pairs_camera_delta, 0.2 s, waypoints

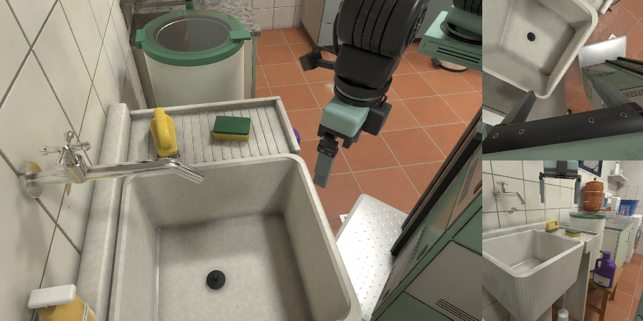R 156 -8 528, 1 67 74, 59 -60 54, 110. Camera 810, -1 -67 -74

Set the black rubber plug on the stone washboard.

position x=+0 y=+7 z=+8
